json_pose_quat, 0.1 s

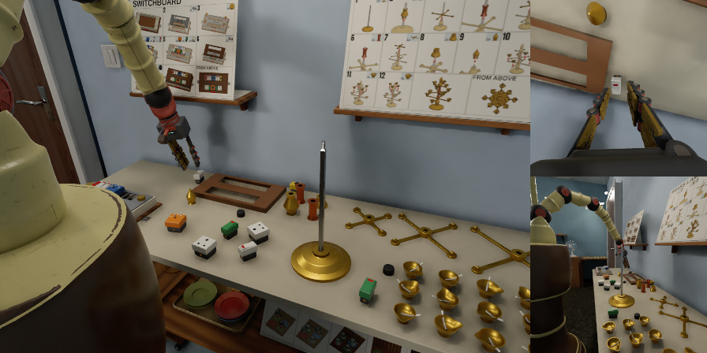R 767 130 95, 31 -9 -95, -9 99 -12, 35. Base. Camera -246 -476 593, 85 28 -45, 28 -96 -5
{"arm": {"position": [0.767, 0.130, 0.095], "rotation": [0.154, -0.053, 0.985, -0.052], "gripper": 0.035}, "base": [0.000, 0.000, 0.000]}

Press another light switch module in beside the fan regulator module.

{"arm": {"position": [0.776, 0.123, 0.086], "rotation": [0.162, -0.035, 0.985, -0.056]}}
